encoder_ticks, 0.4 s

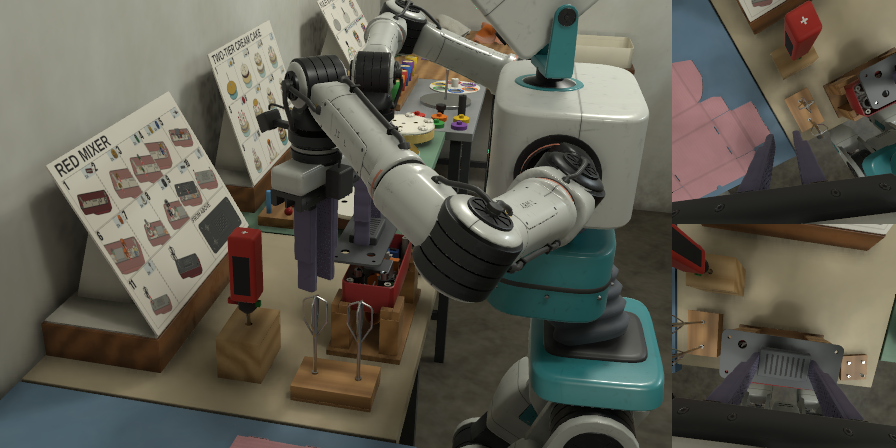R joints 110 6 -92 102 -70 87 -83, 333 47 994, 1 0 -100, -2 -100 0, 79. L joints 118 73 -92 119 110 -108 28, 348 331 1048, 0 0 -100, -35 -94 0, 30. Torso joints 333. Base. Camera 114 1247 1549, 20 -89 -41, -97 -23 1
3305,2115,1007,3211,1249,3033,1099,79,3392,2880,1005,3399,3300,821,2368,30,333,0,0,2048

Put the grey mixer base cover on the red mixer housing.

3293,2108,1000,3217,1239,3019,1104,69,3391,2881,1005,3399,3300,822,2368,30,333,0,0,2048
